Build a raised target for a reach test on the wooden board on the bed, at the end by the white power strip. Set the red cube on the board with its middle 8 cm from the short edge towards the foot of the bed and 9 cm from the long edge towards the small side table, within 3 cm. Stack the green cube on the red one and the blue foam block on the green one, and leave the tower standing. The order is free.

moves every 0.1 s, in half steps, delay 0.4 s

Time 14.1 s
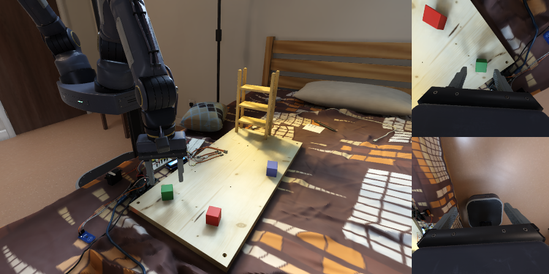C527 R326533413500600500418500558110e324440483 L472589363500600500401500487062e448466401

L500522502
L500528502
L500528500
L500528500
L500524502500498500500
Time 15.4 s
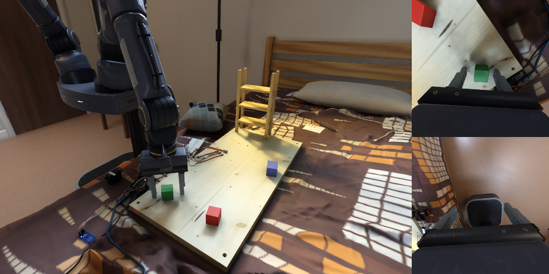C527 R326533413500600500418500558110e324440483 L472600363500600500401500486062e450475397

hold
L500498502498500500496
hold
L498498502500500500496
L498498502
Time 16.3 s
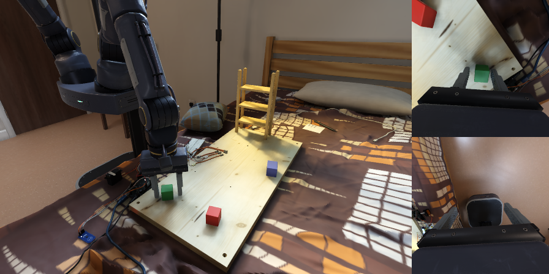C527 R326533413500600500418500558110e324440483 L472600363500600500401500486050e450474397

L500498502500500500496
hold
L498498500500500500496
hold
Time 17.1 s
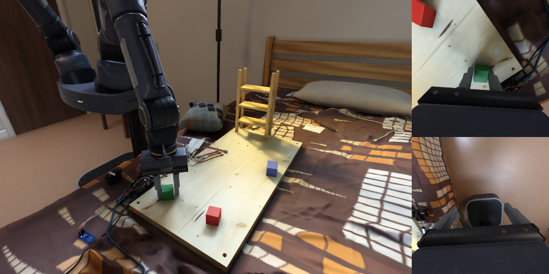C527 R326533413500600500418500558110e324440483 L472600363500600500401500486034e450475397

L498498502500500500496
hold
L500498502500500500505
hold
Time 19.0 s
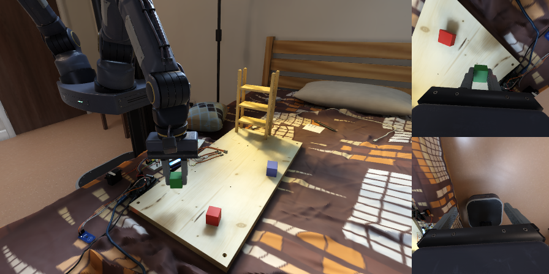C527 R326533413500600500418500558110e324440483 L484584355500600500400500507029e454470402

L545516470498518500500
L538524474498516500500
L527530483498510500500
L515530491500506500500
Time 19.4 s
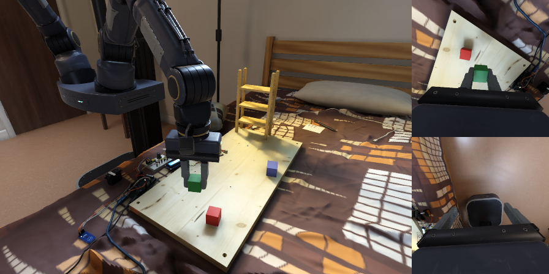C527 R326533412500600500418500558110e324440483 L496582346500600500403500523029e459479400

L506522497
L500512500
L500504502498500498500
hold
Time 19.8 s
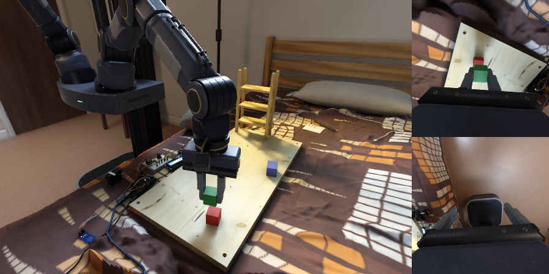C527 R326533412500600500418500558110e324440483 L501588342500600500405500530029e463490397

hold
hold
L498498500
L498502500
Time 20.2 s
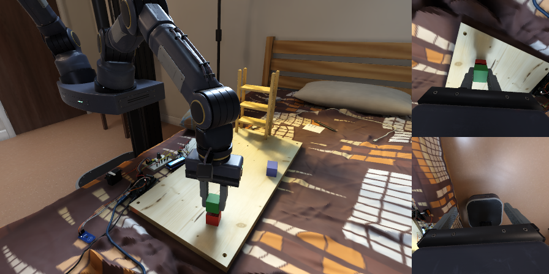C527 R326533413500600500418500558110e324440483 L502591342500600500405500531029e463491397

L498504502
L498504504
L500504504
L500504502
hold
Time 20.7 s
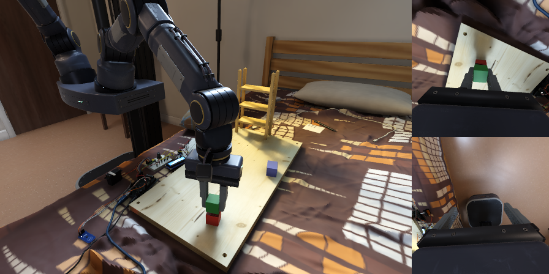C527 R326533413500600500418500558110e324440483 L502591341500600500405500531029e463492397

L498500502
L500500502
L500502502
hold
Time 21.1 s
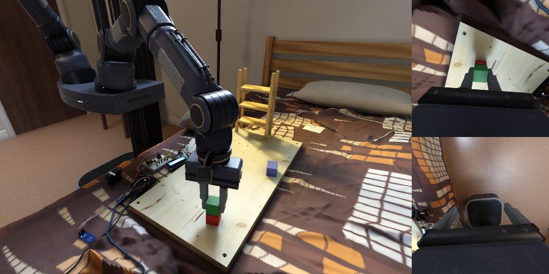C527 R326533413500600500418500558110e324440483 L502592342500600500405500531029e463492397

L500498502
hold
hold
hold
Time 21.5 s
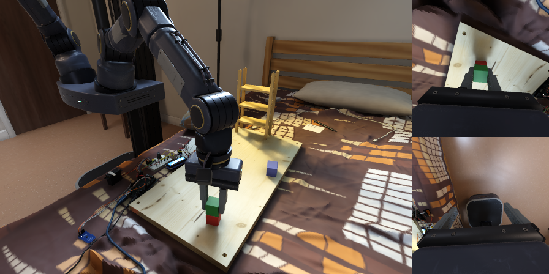C527 R326533413500600500418500558110e324439483 L502593342500600500405500531029e464493397

hold
hold
L498498502500500500533
hold
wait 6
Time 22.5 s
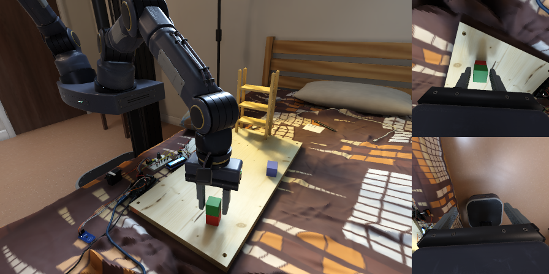C527 R326533413500600500418500558110e324440483 L502593342500600500405500531062e464493397

L500492502
L500484502
L500472502
L500462504
L505452508
L511444515
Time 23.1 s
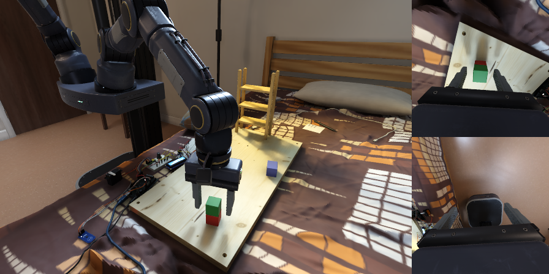C527 R326533413500600500418500558110e324440483 L502592342500600500405500531062e463492397

L527446530
L542452542
L558466557
L564478564
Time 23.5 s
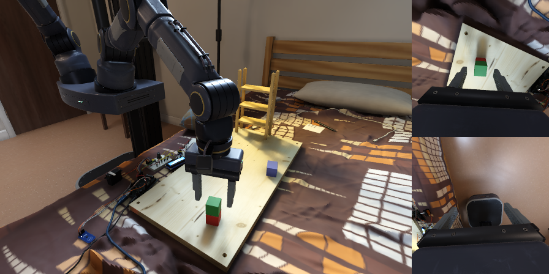C527 R326533413500600500418500558110e324440483 L502584342500600500405500531062e463485399

L571490570
L571496570
L573502571500498500500
L573506571
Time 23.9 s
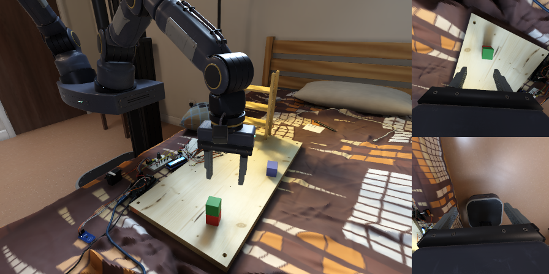C527 R326533413500600500418500558110e324440483 L512576352500600500405500531062e468480405

L573512571
L569516568
L564520564500498500500
L558524559
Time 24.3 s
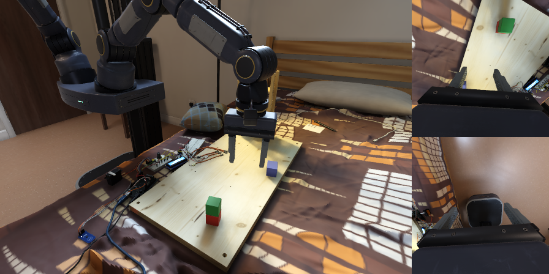C527 R326533413500600500418500558110e324440483 L527576366500600500405500530062e475481412

L549528550
L540530542
L529528529
L520528520
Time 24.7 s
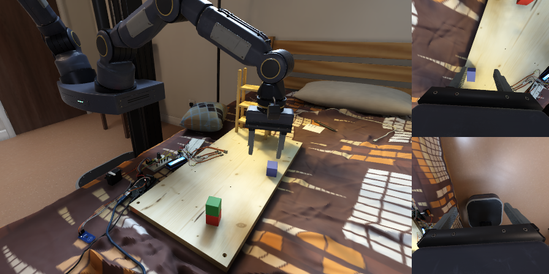C527 R326533413500600500418500558110e324440483 L541580379500600500404500530062e483487418

L509522509
L503514506500498498500
hold
L498500502
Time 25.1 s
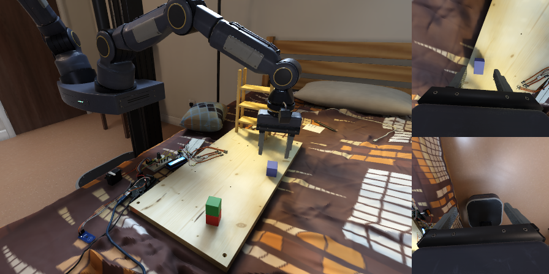C527 R326533413500600500418500558110e324440483 L549586387500600500404500530062e487494421

hold
hold
L500502502
L500508502
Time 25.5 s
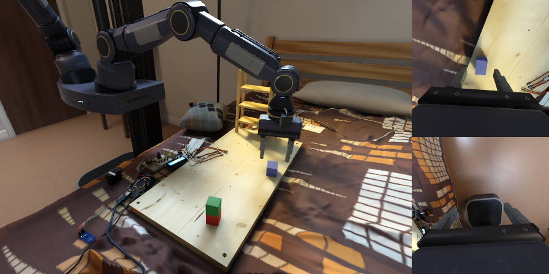C527 R326533413500600500418500558110e324440483 L549589387500600500404500529062e487495421

L500516502
L498522502500502500500
L498528504
L498530504
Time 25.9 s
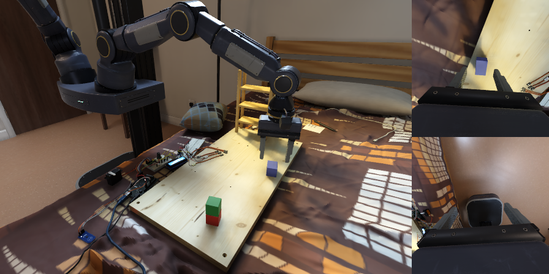C527 R326533413500600500418500558110e324440483 L549590387500600500404500529062e488495420

L500528502
L500526502500502500500
L500516502
L498510502
